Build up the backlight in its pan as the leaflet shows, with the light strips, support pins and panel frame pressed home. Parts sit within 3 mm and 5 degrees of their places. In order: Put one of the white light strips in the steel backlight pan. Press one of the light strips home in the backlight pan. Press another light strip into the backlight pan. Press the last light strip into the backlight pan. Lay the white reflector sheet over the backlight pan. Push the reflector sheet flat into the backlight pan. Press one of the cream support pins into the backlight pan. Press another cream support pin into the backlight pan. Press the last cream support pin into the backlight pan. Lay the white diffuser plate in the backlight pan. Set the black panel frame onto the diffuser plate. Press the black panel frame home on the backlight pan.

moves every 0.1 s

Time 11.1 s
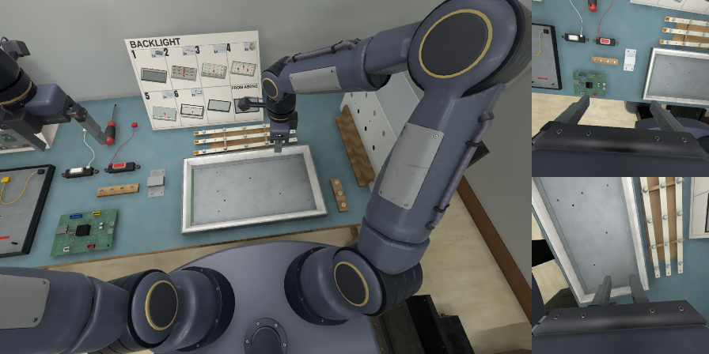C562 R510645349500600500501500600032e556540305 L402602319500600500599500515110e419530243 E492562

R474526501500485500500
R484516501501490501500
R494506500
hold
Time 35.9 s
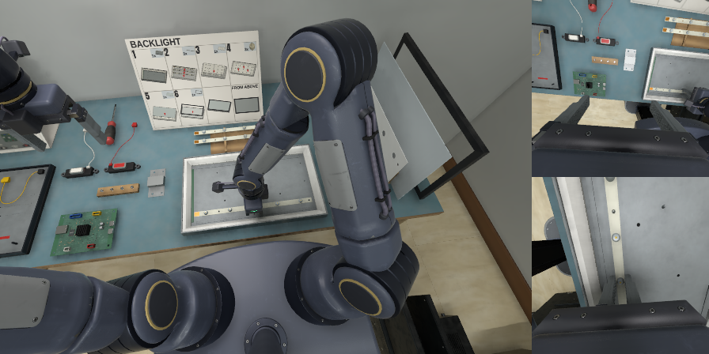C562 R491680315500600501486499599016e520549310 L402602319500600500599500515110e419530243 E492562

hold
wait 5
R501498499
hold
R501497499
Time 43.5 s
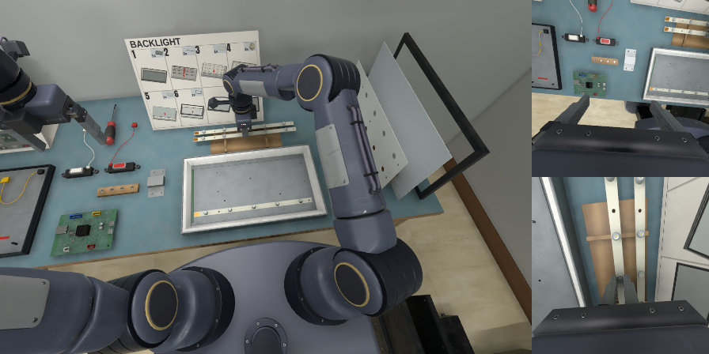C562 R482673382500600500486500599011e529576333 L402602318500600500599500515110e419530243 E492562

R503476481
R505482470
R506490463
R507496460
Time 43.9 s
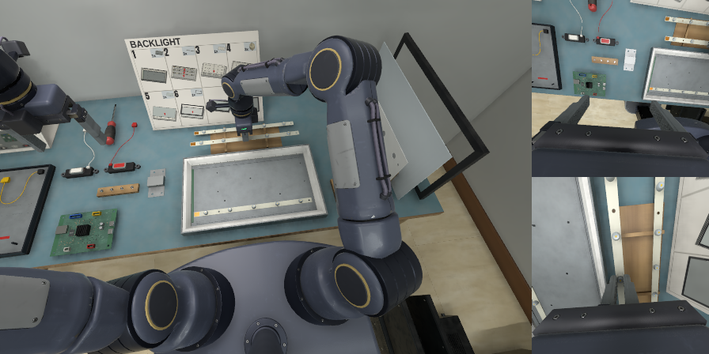C562 R484667370500600501486499599011e532565328 L402602318500600500599500515110e419530243 E492562

R507499459
R506499460
R506499460
R507499460
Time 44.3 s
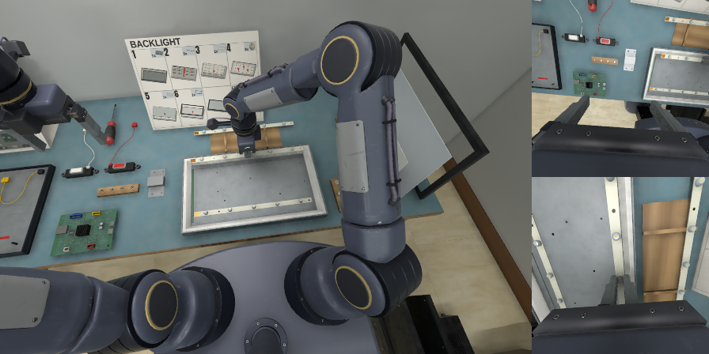C562 R486667354500600501486499599011e535556322 L402602319500600500599500515110e419530243 E492562

R507499460
R507500459
R506504460
R506509463
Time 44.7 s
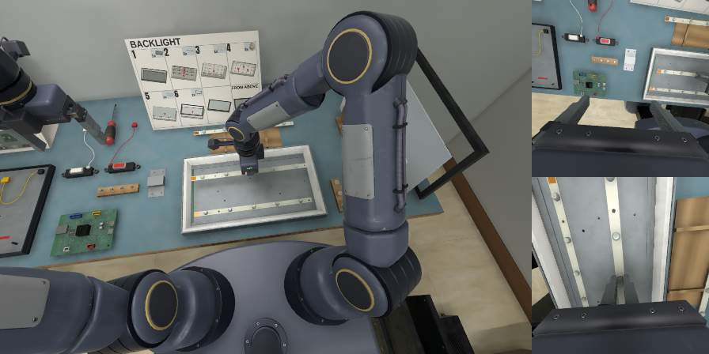C562 R489668338500600500486500599011e534550316 L402602319500600500599500515110e419530243 E492562

R504514473
R503517483
R502518491
R501515496
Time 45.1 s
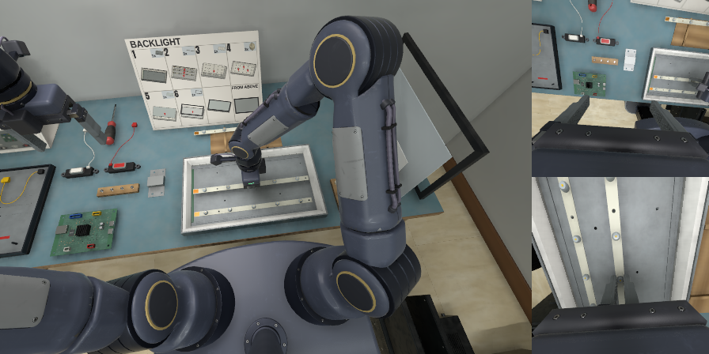C562 R490675332500600500486500599011e530551316 L402602319500600500599500515110e419530243 E492562

R501508499
hold
hold
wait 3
R500499500
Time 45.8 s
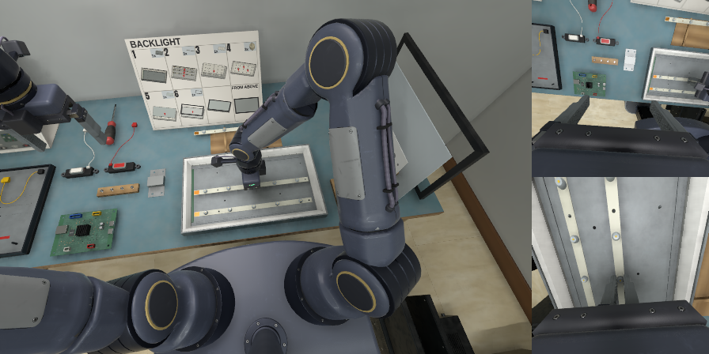C562 R490677332500600500486500599011e529552317 L402602319500600500599500515110e419530243 E492562

hold
hold
hold
R500502499
R500504498
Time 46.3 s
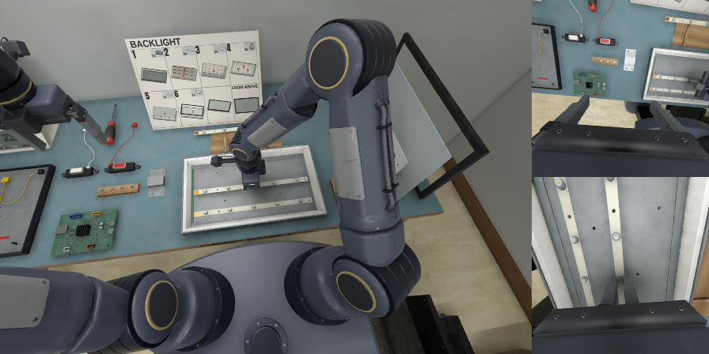C562 R490677332500600500486500599011e529552317 L402602319500600500599500515110e419530243 E492562

R500505498
R501503499
hold
hold
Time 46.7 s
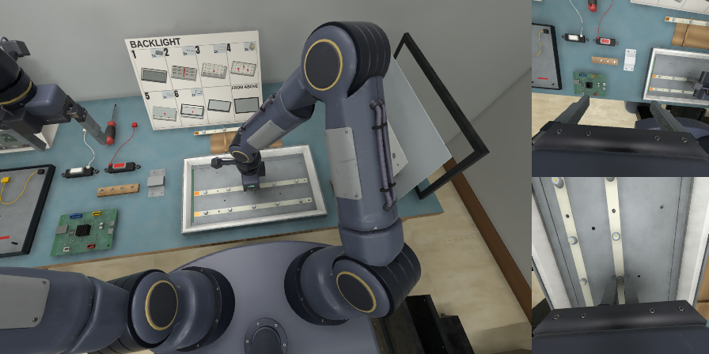C562 R489678332500600500486500599011e528553317 L402602319500600500599500515110e419530243 E492562

R500500499
hold
hold
R501501499
R501502499
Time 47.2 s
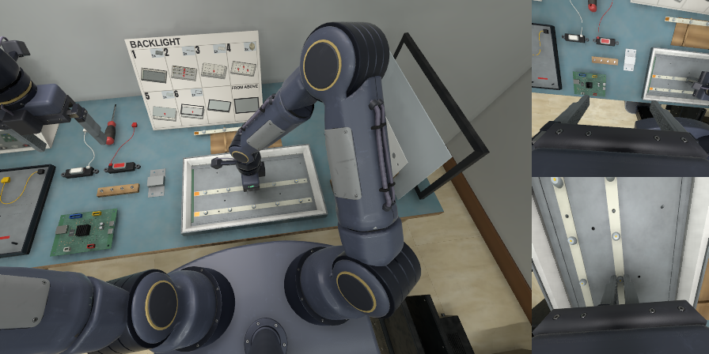C562 R489679332500600500486500599011e527553317 L402602319500600500599500515110e419530243 E492562

R501503499
R501504500
R500505499
R500507499
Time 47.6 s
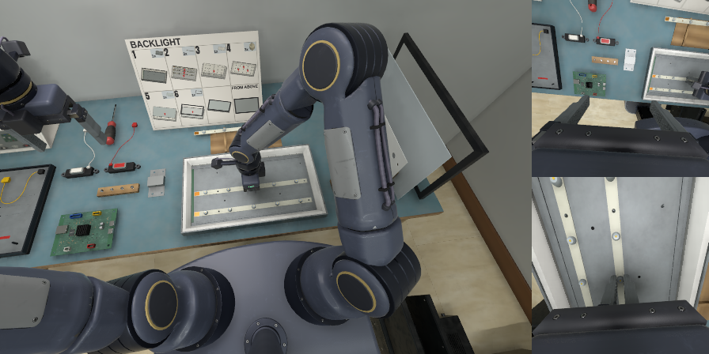C562 R489679332500600500486500599011e527554318 L402602319500600500599500515110e419530243 E492562

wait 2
R500505499
R501503499
R500501499
R500499498
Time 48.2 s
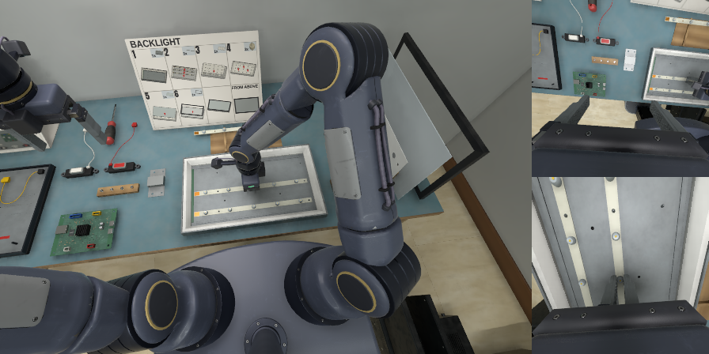C562 R489679332500600500486500599011e527554318 L402602319500600500599500515110e419530243 E492562

hold
hold
R500499499500500501509
hold
R500498499
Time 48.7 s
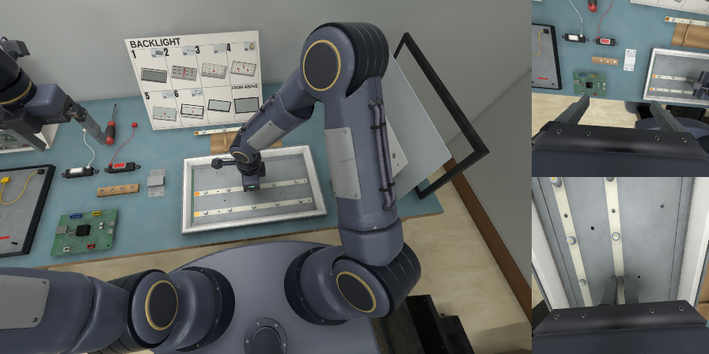C562 R489679332500600500486500599012e527553317 L402602319500600500599500515110e419530243 E492562

R500496499500500500509
R500495499500500500509
R501495499
R501497499
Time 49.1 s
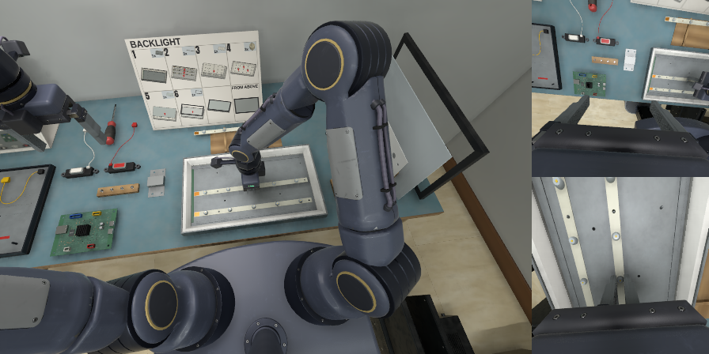C562 R489678332500600500486500599012e528553317 L402602319500600500599500515110e419530243 E492562

R501497499
R501496499
hold
R501498499
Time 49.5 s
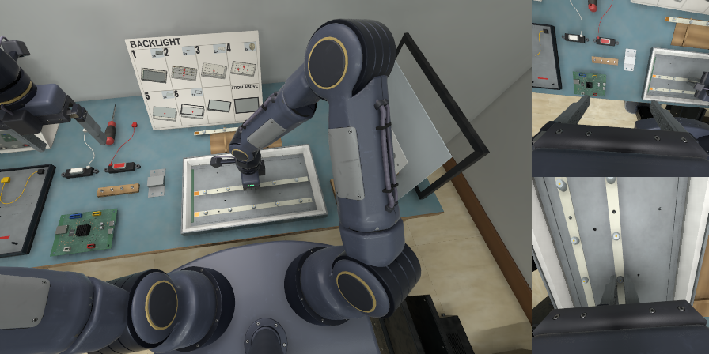C562 R489677332500600500486500599012e529552317 L402602319500600500599500515110e419530243 E492562

hold
hold
R501502500
R501504500
R501505500
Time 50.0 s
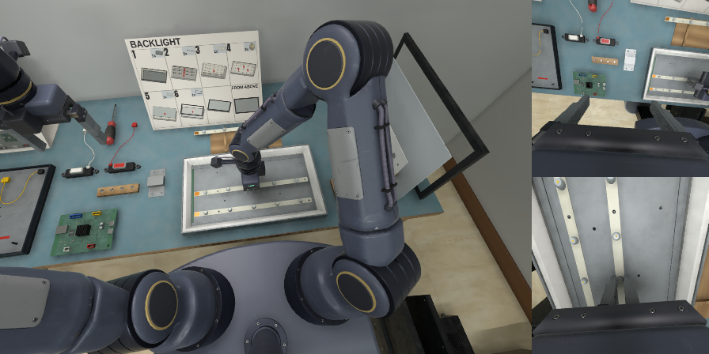C562 R489678332500600500486500599012e528553317 L402602319500600500599500515110e419530243 E492562

R501503499
hold
R501500499
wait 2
R500500500500500500492
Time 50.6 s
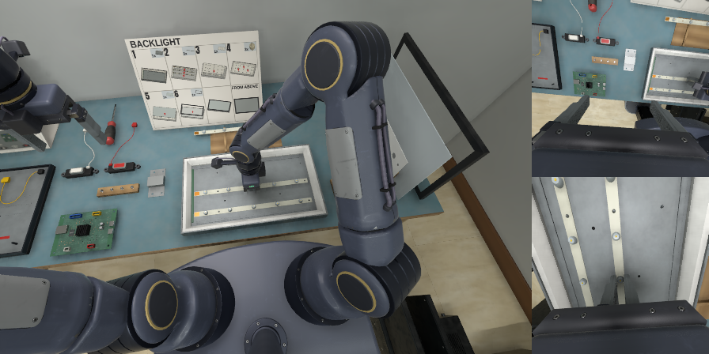C562 R489679332500600500486500599012e528553317 L402602319500600500599500515110e419530243 E492562

hold
R501501500
R501502499
R501503499500500500496
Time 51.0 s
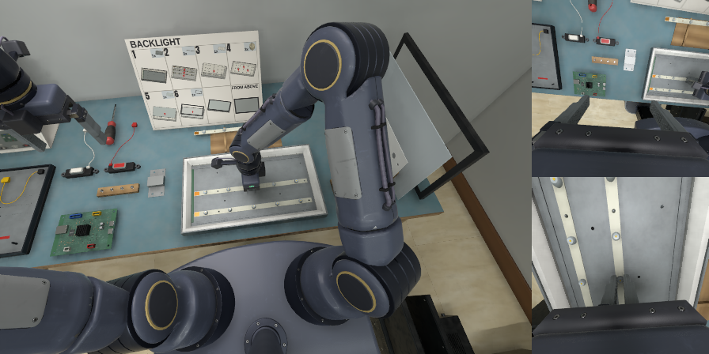C562 R489679332500600500486500599011e528553318 L402602319500600500599500515110e419530243 E492562

R500504499
R500505500500500500496
R500506500
R500508500
R500509500
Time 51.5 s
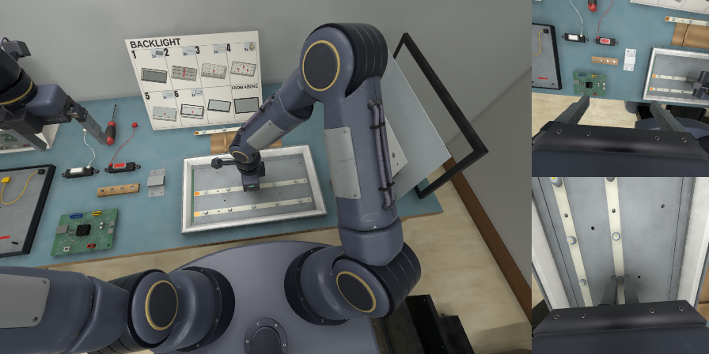C562 R489679332500600500486500599012e527554318 L402602319500600500599500515110e419530244 E492562

hold
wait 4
R500507500500500501509
R500506500
R500504500
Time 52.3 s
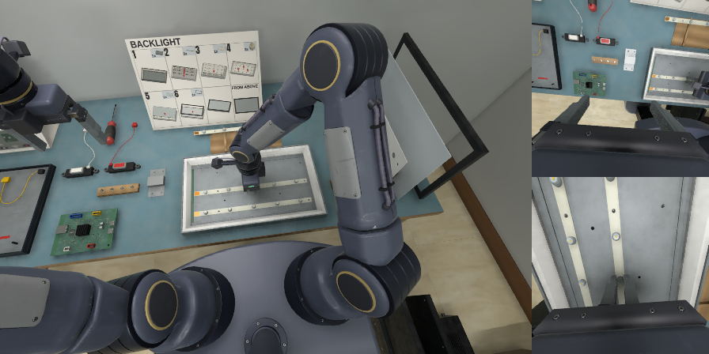C562 R489679332500600500486500599011e527554318 L402602319500600500599500515110e419530244 E492562

R500503500
R500502500
R500500500500500500509
R500498500
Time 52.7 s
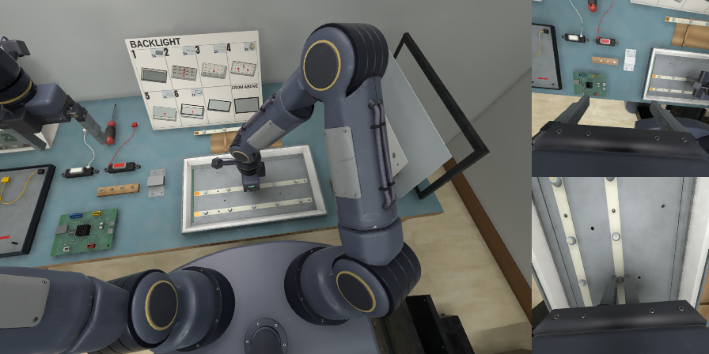C562 R489680332500600499486501599012e528554318 L402602319500600500599500515110e419530243 E492562

hold
R500497500
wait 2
R500497499
hold
R501496499
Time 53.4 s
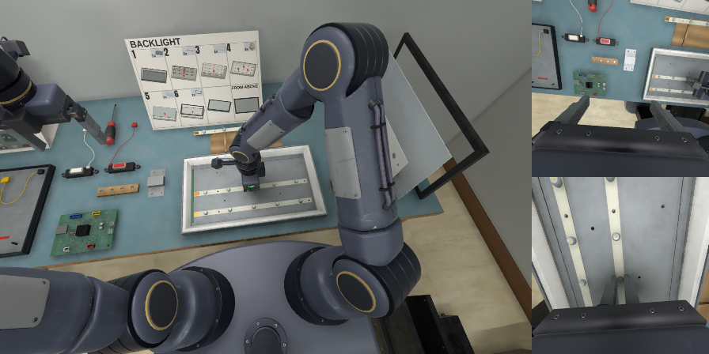C562 R489679332500600500486500599013e528554318 L402602319500600500599500515110e419530243 E492562

hold
R501496499
hold
R501498500
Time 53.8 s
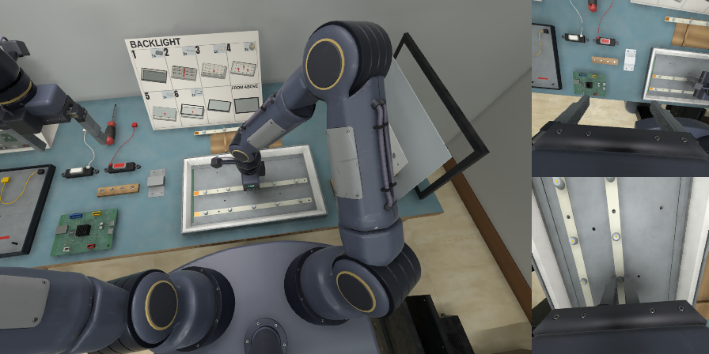C562 R489678332500600500486500599012e528553317 L402602319500600500599500515110e419530243 E492562

R501498500
R501497500
R501497499
R501497499
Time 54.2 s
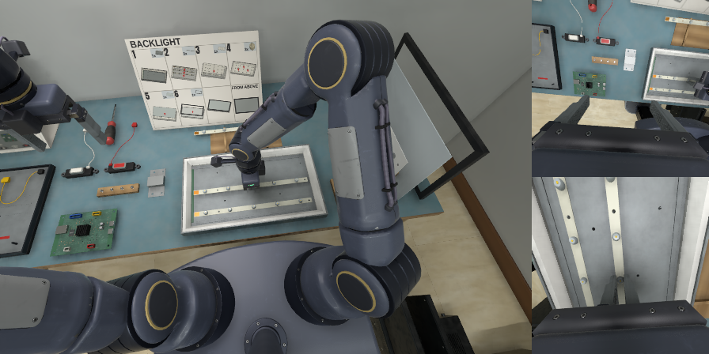C562 R489677332500600500486500599012e529553317 L402602319500600500599500515110e419530243 E492562

R501497499
hold
hold
hold
R501502499
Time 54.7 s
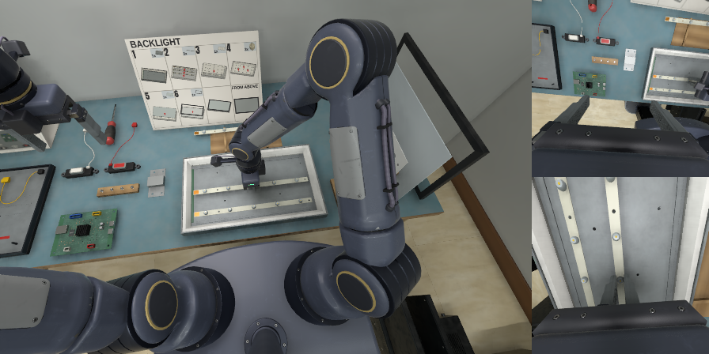C562 R489677332500600500486500599012e529552317 L402602319500600500599500515110e419530243 E492562

R501504499
R501505499
R501503499
R501502499
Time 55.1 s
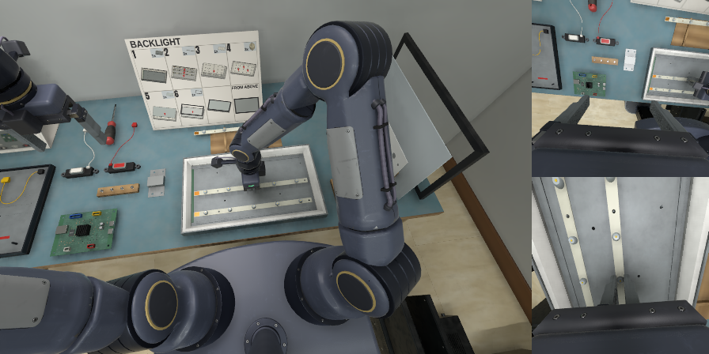C562 R489678332500600500486500599012e528553318 L402602319500600500599500515110e419530243 E492562

hold
hold
hold
R500499500501500500492
hold
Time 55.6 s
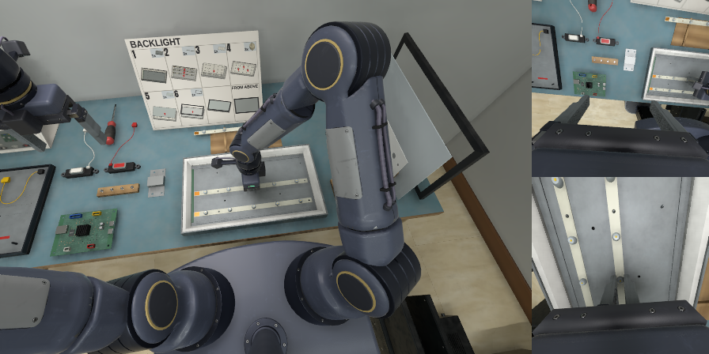C562 R489679332500600500486500599012e528553317 L402602319500600500599500515110e419530243 E492562

R501500499
R501502499
R501503499
R501503500
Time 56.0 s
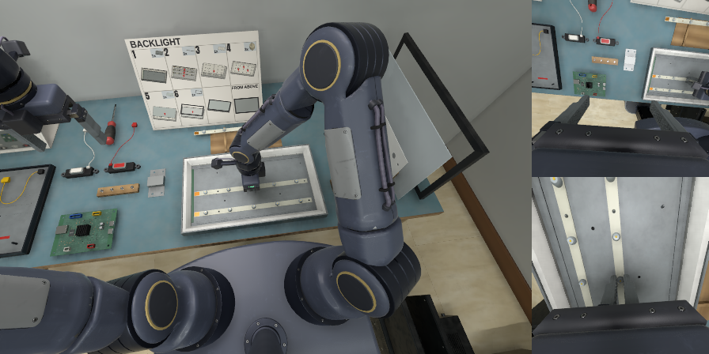C562 R489679332500600500486500599011e527553317 L402602319500600500599500515110e419530243 E492562

R501503500
R501504500
R501506500
R501507500
R501508499
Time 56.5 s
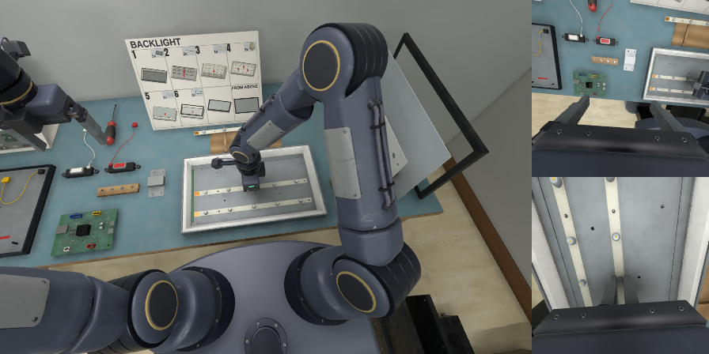C562 R489679332500600500486500599011e527554318 L402602319500600500599500515110e419530244 E492562

R501509499
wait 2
R501508499
R501506499
R501504499
R501502500
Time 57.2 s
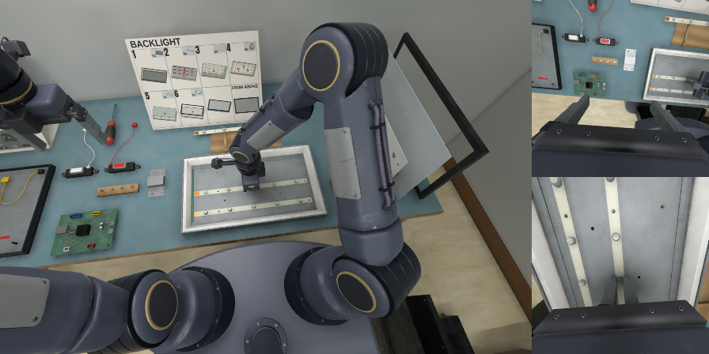C562 R489679332500600500486500599011e527554318 L402602319500600500599500515110e419530244 E492562

R501500500
R501499500
R501498500
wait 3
R501497500
hold
hold
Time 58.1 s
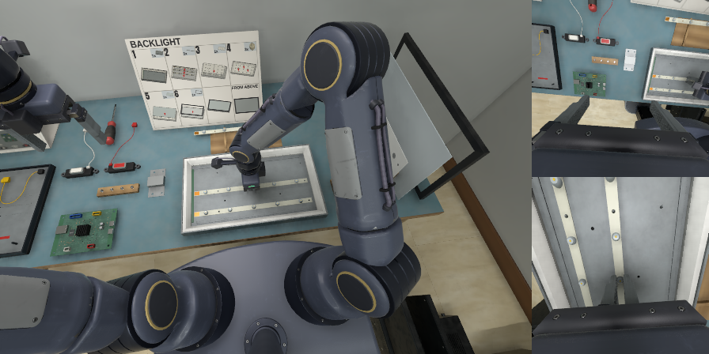C562 R489679332500600500486500599011e528553317 L402602319500600500599500515110e419530243 E492562

hold
R500497499
R500494499
R501492499
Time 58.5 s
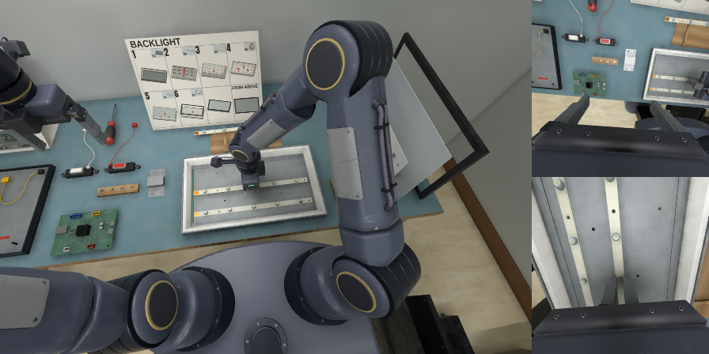C562 R489677332500600501486499599011e528552317 L402602319500600500599500515110e419530243 E492562

R501494499
R501500499
R501505499
R501506499
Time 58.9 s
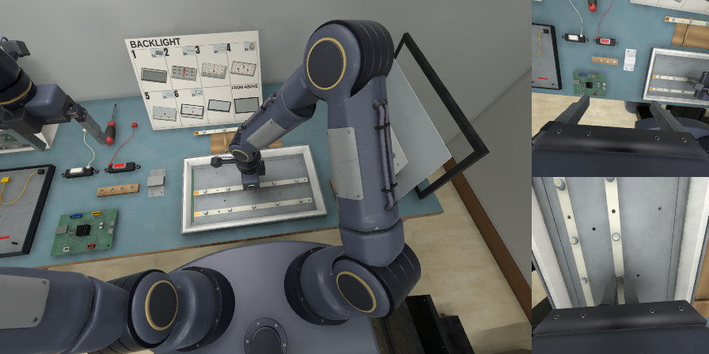C562 R489678332500600500486500599011e528552317 L402602319500600500599500515110e419530243 E492562

R501505499
R500504499
R501503499
R501503499
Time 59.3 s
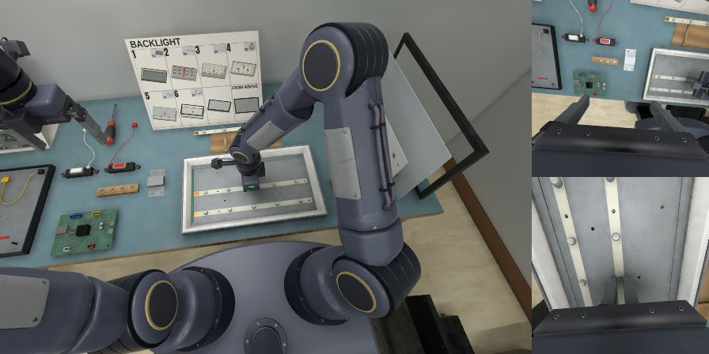C562 R489679332500600500486500599011e527553317 L402602319500600500599500515110e419530243 E492562

R501503499
R501504499
R501506500
R501507499
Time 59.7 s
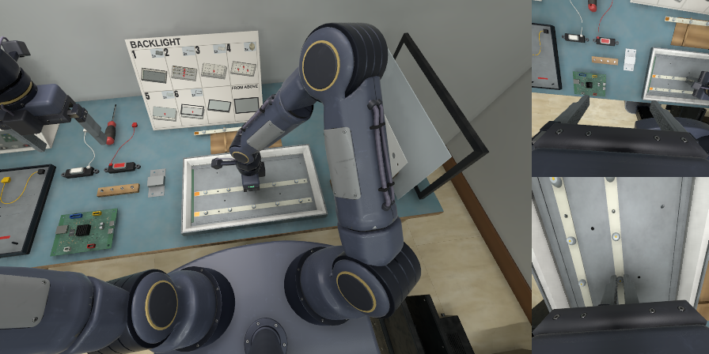C562 R489679332500600500486500599011e527554318 L402602319500600500599500515110e419530244 E492562

R501508499
R501509499
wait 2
R501507499
R501506499
R501504499
R501503499
R501502499
R500500499500500500515
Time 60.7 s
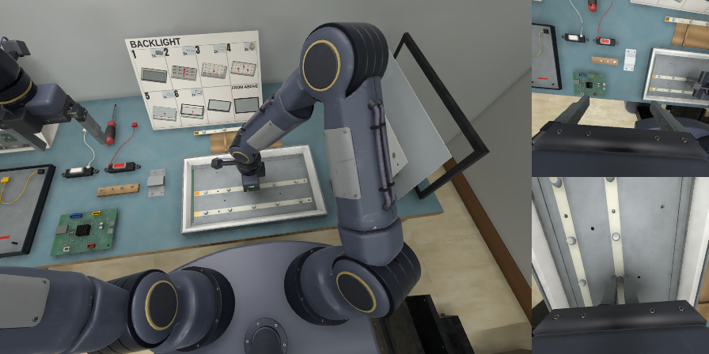C562 R489679332500600500486500599011e527553318 L402602319500600500599500515110e419530243 E492562

R500500499500500500508
hold
hold
hold
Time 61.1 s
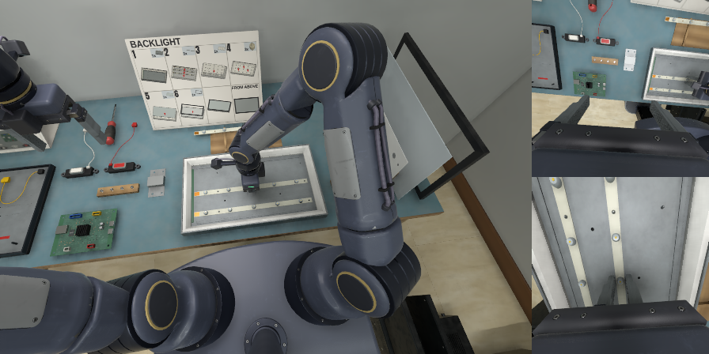C562 R489679332500600500486500599019e527554318 L402602319500600500599500515110e419530243 E492562

hold
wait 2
R501499500500500500497
R501499500500500500496
hold
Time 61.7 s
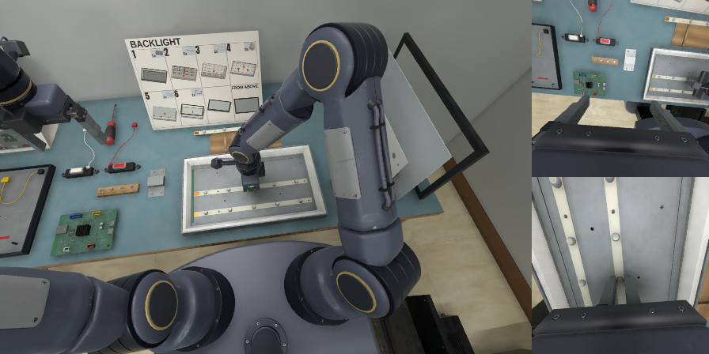C562 R489679332500600500486500599015e527554318 L402602319500600500599500515110e419530243 E492562

R501500499500500500497
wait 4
R501499500
R501498500
R501497500
R501496499
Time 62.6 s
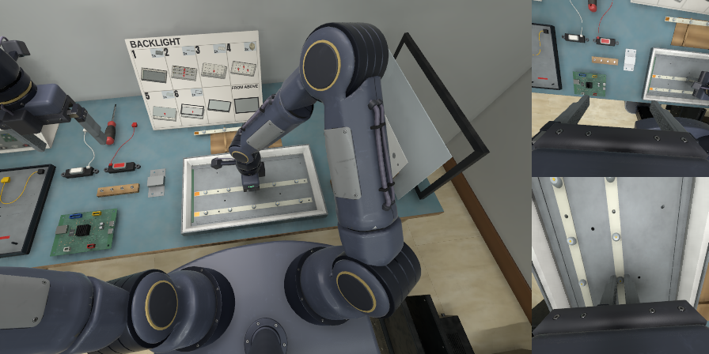C562 R489679332500600500486500599013e528554318 L402602319500600500599500515110e419530243 E492562

R501496499
R501496499
R501496499
R501497500500500500497
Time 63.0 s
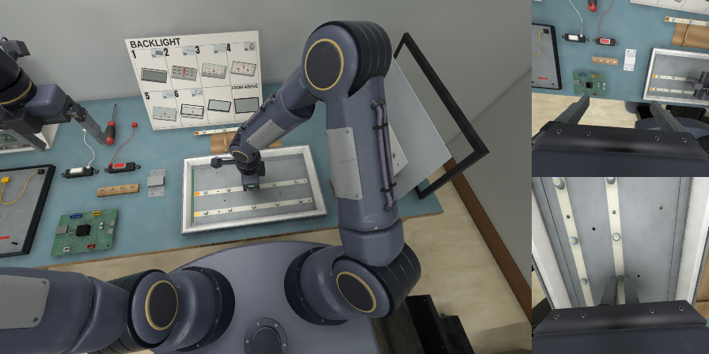C562 R489678332500600500486500599012e528553317 L402602319500600500599500515110e419530243 E492562

R501497500
R501497499
hold
hold
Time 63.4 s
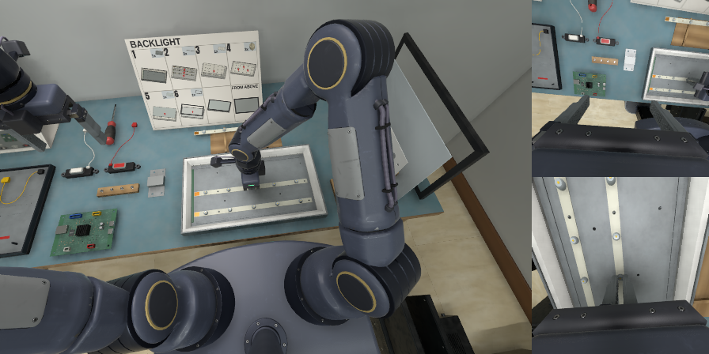C562 R489677332500600500486500599008e529552317 L402602319500600500599500515110e419530243 E492562

R501499500500500501497
hold
R501500499500500500500
hold
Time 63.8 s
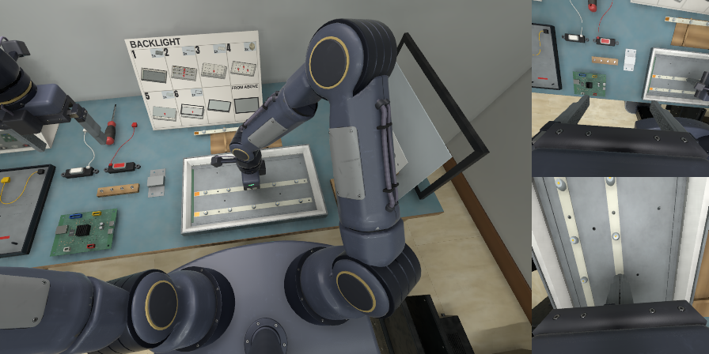C562 R489677332500600500486500599000e529552317 L402602319500600500599500515110e419530243 E492562

hold
hold
R500487505500500500526
R498476513
